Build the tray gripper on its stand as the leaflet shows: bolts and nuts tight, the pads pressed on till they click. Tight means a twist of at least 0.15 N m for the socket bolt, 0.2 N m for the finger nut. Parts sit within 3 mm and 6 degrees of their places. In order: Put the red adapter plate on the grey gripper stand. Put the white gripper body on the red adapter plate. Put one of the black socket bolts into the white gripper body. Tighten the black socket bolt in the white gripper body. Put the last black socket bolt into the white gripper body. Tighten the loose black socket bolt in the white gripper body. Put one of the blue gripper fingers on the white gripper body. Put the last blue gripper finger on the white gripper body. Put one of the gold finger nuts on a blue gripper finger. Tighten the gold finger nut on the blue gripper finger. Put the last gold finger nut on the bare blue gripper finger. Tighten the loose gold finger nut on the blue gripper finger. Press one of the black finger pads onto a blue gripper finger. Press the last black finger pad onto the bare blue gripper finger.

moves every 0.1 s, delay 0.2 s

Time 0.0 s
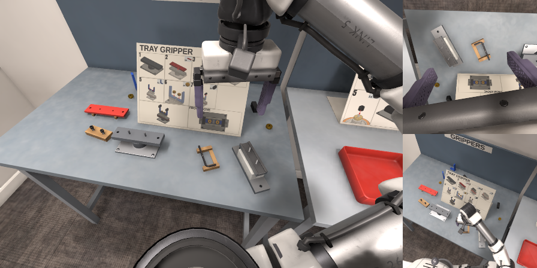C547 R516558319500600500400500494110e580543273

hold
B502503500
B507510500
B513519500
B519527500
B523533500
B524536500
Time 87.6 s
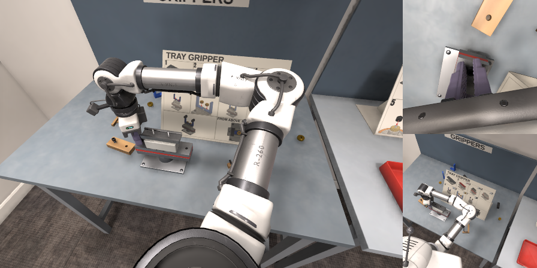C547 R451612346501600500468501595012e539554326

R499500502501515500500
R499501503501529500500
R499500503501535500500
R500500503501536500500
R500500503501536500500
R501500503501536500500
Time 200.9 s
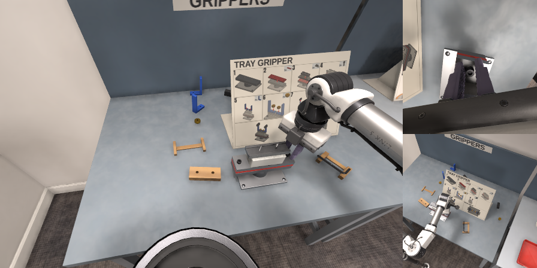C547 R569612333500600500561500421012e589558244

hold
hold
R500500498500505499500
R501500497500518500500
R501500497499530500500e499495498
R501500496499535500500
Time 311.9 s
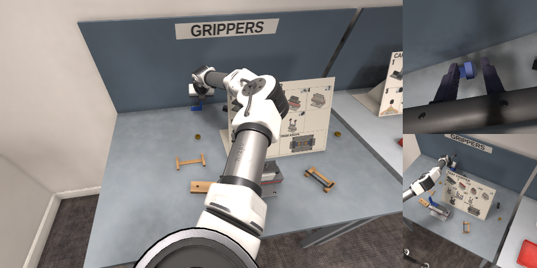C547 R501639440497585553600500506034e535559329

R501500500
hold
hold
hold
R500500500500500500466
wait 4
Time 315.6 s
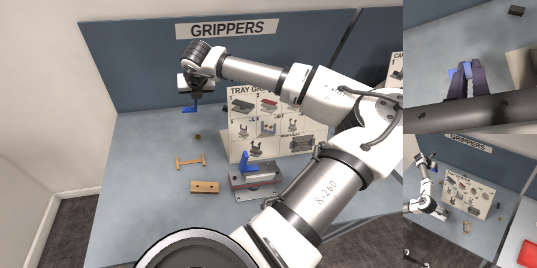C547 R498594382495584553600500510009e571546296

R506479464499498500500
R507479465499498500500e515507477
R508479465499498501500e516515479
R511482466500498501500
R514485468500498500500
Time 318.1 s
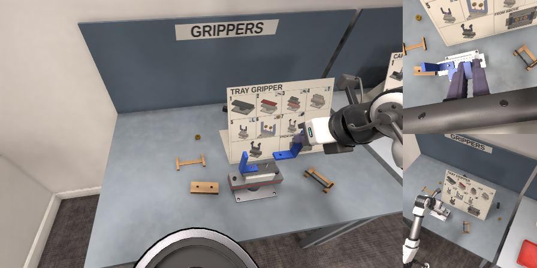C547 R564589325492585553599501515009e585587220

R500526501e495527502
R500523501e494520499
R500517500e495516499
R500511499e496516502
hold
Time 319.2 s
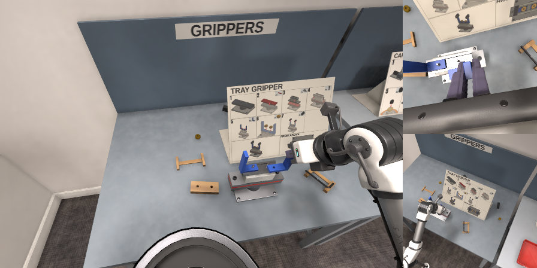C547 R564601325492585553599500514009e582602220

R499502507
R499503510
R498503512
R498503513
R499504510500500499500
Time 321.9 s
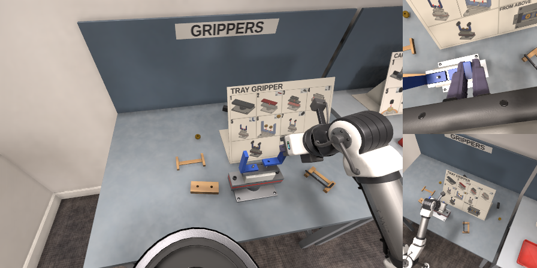C547 R563604333492585552599500515009e584601227

R500502499
R500502500
R500502500
R500503500
R500504500
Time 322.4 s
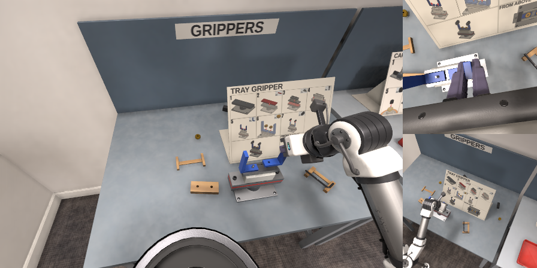C547 R563605333492585552599500515009e584602226

R500504500
R500504500
R500505500
R500505500
R500504499
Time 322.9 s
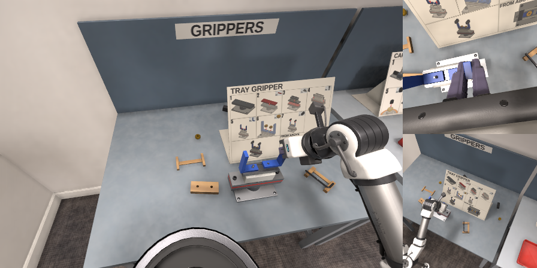C547 R563607333492585552599500515009e583604226

R500504500
R500504500
R500505500
hold
R500500500
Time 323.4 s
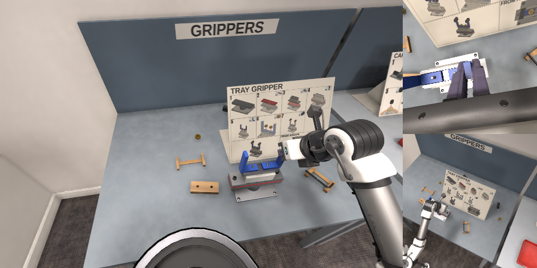C547 R563610333492585552599500515009e582605225

hold
hold
hold
hold
hold
R500500500500500500517
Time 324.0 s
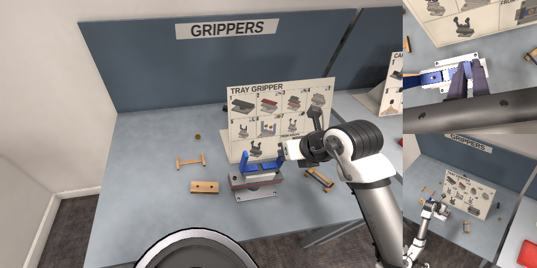C547 R563610333492585552599500514009e583605225

hold
hold
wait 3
R500498500
R500495500
R500490500
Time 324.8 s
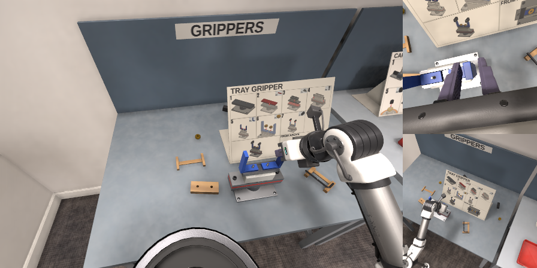C547 R563610333492585552599500515026e583605225

R500485500500499500500
R497481500499498499500
R494478500497496499503
R489477501495493498500
R484477503494490498505
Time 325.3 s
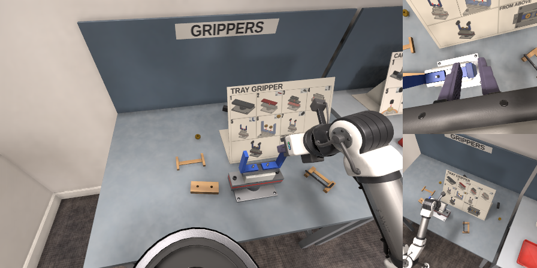C547 R562601333491586550598500518026e585598228

R480481503493487497500
R477487503493485496500
R474494505494484495500
R472499506494484495504
R471501507494484494500
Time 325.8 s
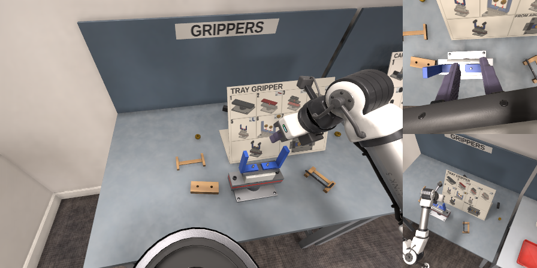C547 R551592335487592537591497541031e590584241

R471502507494484494500e501480529
R471502506495483495500e500479528
R472501506495483495504e498479527
R472501506495484495500e496470525
R471501506495484495500e494470527
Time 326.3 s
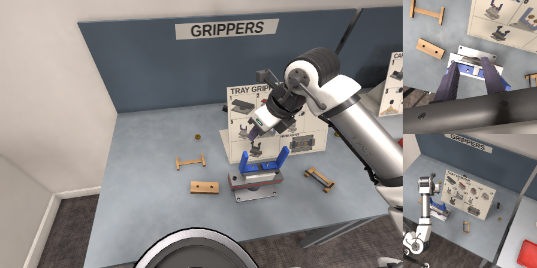C547 R537593338487596524576494564039e590574257

R471502505495484494500e492476531
R472502506495484494503
R473501507494484495500
R473500507494484495500e486479533
R473501507495484495500e484472528
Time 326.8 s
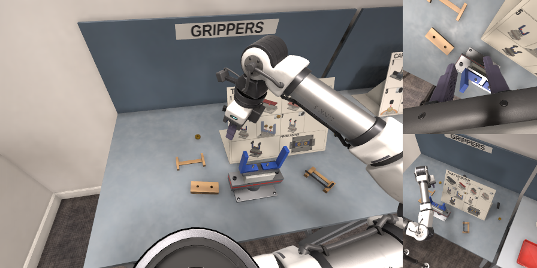C547 R521594341493599510551495586042e585562273

R473502507496484495500e482478530
R475504510496483496500
R477507513497483497500
R478510517499482498500
R480513518500482499500
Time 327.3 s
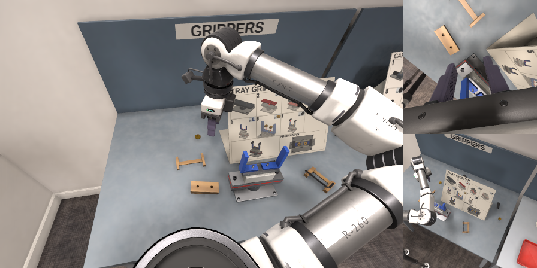C547 R508596346499600501525499597042e577554290

R482513517500484500500
R485512515500486500500
R489509512500490500500
R493506508500493500500
R496503504
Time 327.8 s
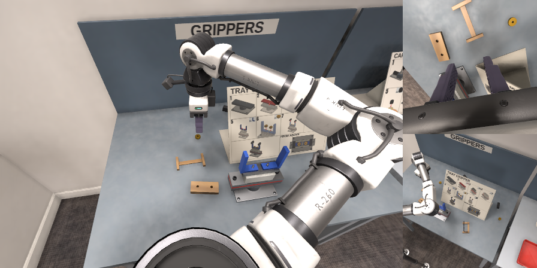C547 R498602355501600500495500600042e570557302

hold
hold
hold
Re500492497
Re499476492
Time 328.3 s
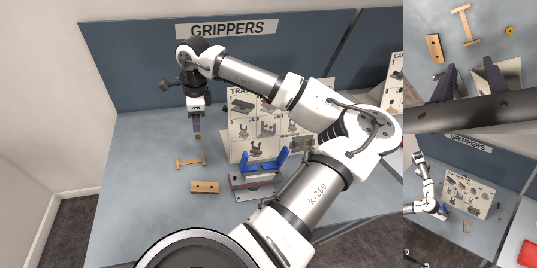C547 R497603356501600500492500600042e569558303

Re497468490
Re495464489
Re493464488
Re490463488
Re489466488
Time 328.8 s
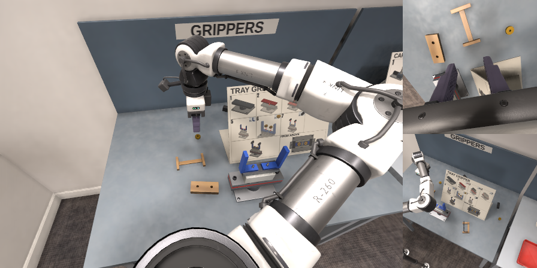C547 R497603356501600500492500600042e567542298

Re487468490
Re491478492
hold
R500500500
hold
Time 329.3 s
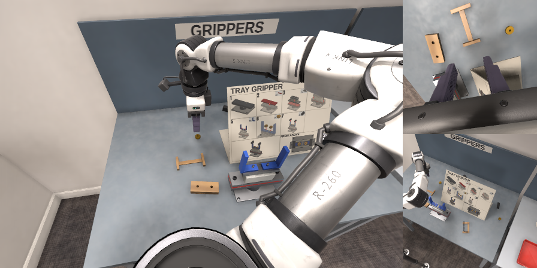C547 R497603356501600500492500600042e562529294

hold
R499502503500499500500
R499506508500498500500e503513509
R498512515500496500500e504525517
R497516521500494500500e503532522
R496520525500493500500e501540526
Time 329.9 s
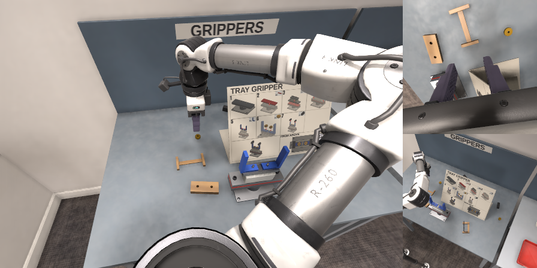C547 R497606360500600500487500599042e562534298

R497523528501492500500e500545526
R497525530501492500500e495537523
R498525530500492500500
R498524528500492500500
R498524525501493500500
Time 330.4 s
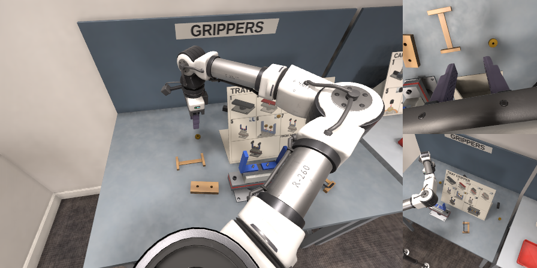C547 R495617374500600500475500597042e560553311

R499524520501494500500
R501525516500494500500
R502525512501495500500
R502525507501497501500
R504524505500497500500
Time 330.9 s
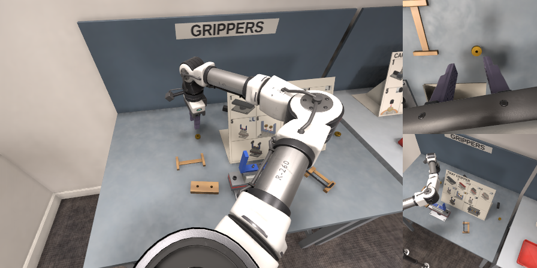C547 R495631384500600500464500593042e556561317

R504524506500497500500
R503521506501497500500
R502518504
R502513503500499500500
R501509503500499500500
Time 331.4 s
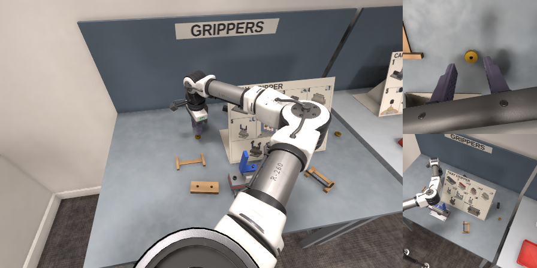C547 R497643387500600501459499591042e555568319

hold
hold
hold
R501502500500500500497
R501504500
R501507500
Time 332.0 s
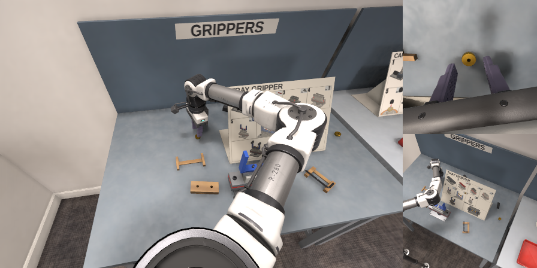C547 R497645388500600501458499591042e555569319

R501509500500500500496
R501512500
R501514500
R501513499
R501511499
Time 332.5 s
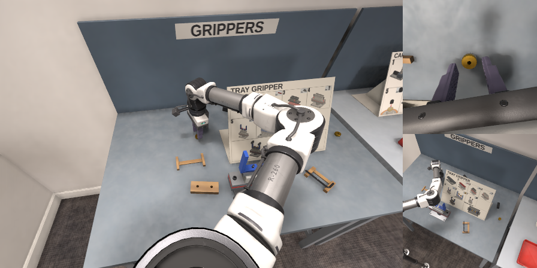C547 R498650387500600500458499591038e555572319

R501507500
R500504501
hold
hold
R500500500
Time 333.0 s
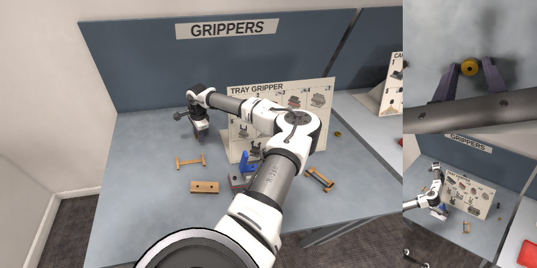C547 R498654387500600500458500591038e555574320

hold
R500500500500500500462
hold
hold
hold
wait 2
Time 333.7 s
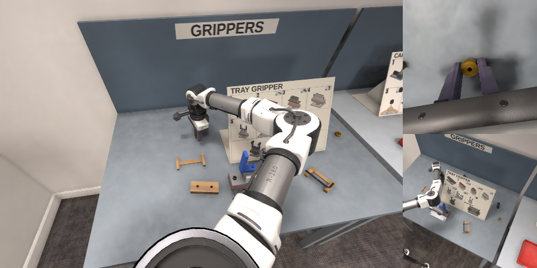C547 R498654387500600500458500591025e555574320

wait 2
R500497500
R500493500
R500487500
R500481499
R500475497
R500471495499499500500
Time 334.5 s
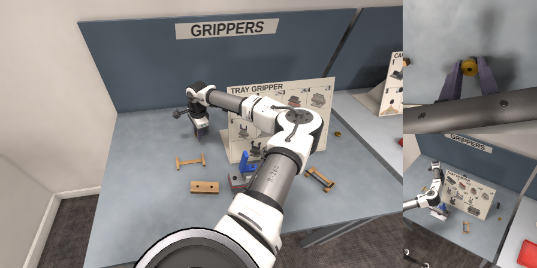C547 R498649387500600501458499591025e555571319

R499468491500497500500
R498467486500496500500
R499466483500495500500
R499466482499495499500
R499466481499495499500
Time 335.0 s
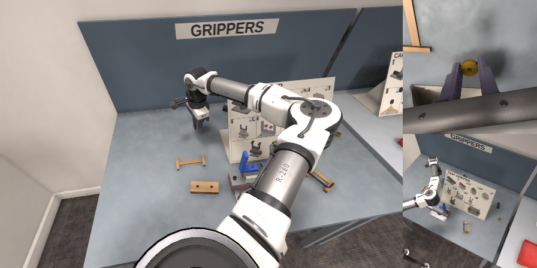C547 R498632382500600501453499588025e558562315

R498466481499495500500
R500466480499495500500
R501468479499494500500
R505471477500494500500
R509475474500494500500
